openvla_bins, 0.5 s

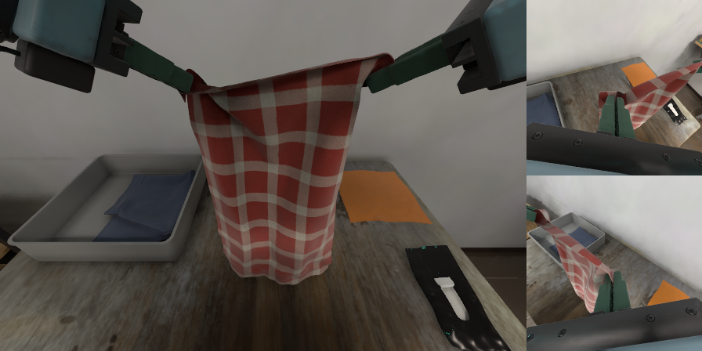R 135 -111 231, -48 4 88, 65 -65 39, 2. L -98 -110 230, 49 3 87, 80 38 -46, 2. Base. Head 0 40. Camera 1270, 0 -76 -64

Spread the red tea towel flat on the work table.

128 117 177 129 155 132 0 129 117 177 120 96 105 0 128 128 128 128 128
